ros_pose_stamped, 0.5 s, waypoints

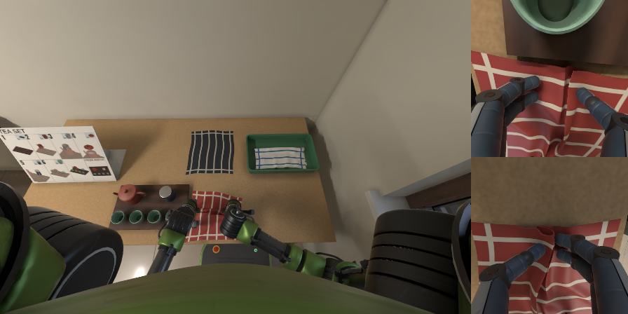R 264 15 777, -4 0 -100, -100 -3 4, 13, tips 0 -14 143, 12 16 145, -12 16 145. L 262 194 778, -2 0 -100, 100 3 -2, 49, tips 0 45 145, 12 -21 147, -12 -21 147. Base. Camera 96 2 1655, 48 1 -87, 2 -100 0
right_pose: {position: {x: 0.2642, y: 0.0146, z: 0.7767}, orientation: {x: 0.717, y: -0.696, z: -0.014, w: 0.013}}
right_gripper: {position: 0.0130}
right_thumb: {thumb_x: 0.0000, thumb_y: -0.0143, thumb_z: 0.1434}
right_index: {index_x: 0.0115, index_y: 0.0156, index_z: 0.1452}
right_middle: {middle_x: -0.0115, middle_y: 0.0160, middle_z: 0.1452}
left_pose: {position: {x: 0.2617, y: 0.1936, z: 0.7776}, orientation: {x: -0.695, y: -0.719, z: 0.009, w: 0.007}}
left_gripper: {position: 0.0487}
left_thumb: {thumb_x: 0.0000, thumb_y: 0.0445, thumb_z: 0.1454}
left_index: {index_x: 0.0115, index_y: -0.0211, index_z: 0.1467}
left_middle: {middle_x: -0.0115, middle_y: -0.0214, middle_z: 0.1470}
base: {forward: 0.0000, left: 0.0000, turn_left: 0.000}

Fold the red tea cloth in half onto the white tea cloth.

right_pose: {position: {x: 0.2556, y: 0.0142, z: 0.7740}, orientation: {x: 0.717, y: -0.696, z: -0.017, w: 0.016}}
right_gripper: {position: 0.0000}
right_thumb: {thumb_x: 0.0000, thumb_y: 0.0126, thumb_z: 0.1304}
right_index: {index_x: 0.0115, index_y: -0.0066, index_z: 0.1363}
right_middle: {middle_x: -0.0115, middle_y: -0.0061, middle_z: 0.1366}
left_pose: {position: {x: 0.2500, y: 0.1933, z: 0.7737}, orientation: {x: -0.695, y: -0.719, z: 0.015, w: 0.013}}
left_gripper: {position: 0.0314}
left_thumb: {thumb_x: 0.0000, thumb_y: 0.0467, thumb_z: 0.1457}
left_index: {index_x: 0.0115, index_y: -0.0111, index_z: 0.1468}
left_middle: {middle_x: -0.0115, middle_y: -0.0103, middle_z: 0.1470}
base: {forward: -0.0001, left: 0.0002, turn_left: 0.000}
